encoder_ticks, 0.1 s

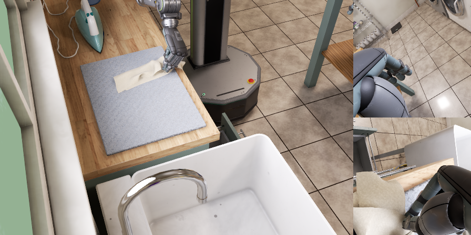R joints 9 32 103 18 -76 -31, 589 -506 894, 5 -53 -85, 87 43 -22, 0, tips 18 48 149, 20 61 149, 8 52 79, -12 48 71, -25 48 64. L joints 32 13 97 9 -91 10, 729 265 1006, 0 0 -100, -100 0 0, 114, tips 18 13 147, 25 -124 148, 5 -124 149, -15 -125 145, -33 -123 122. Torso joints 869. Camera 1721 -848 1879, -64 21 -73, 34 94 -3
2148,2409,3217,2257,1179,1700,0,18,48,149,20,61,149,8,52,79,-12,48,71,-25,48,64,2416,2195,3147,2154,1017,2164,114,18,13,147,25,-124,148,5,-124,149,-15,-125,145,-33,-123,122,869

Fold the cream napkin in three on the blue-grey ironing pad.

2156,2406,3230,2258,1151,1676,0,19,66,142,22,46,143,7,52,76,-12,49,68,-25,49,61,2416,2195,3147,2154,1017,2164,114,18,13,147,25,-124,148,5,-124,149,-15,-125,145,-33,-123,122,869
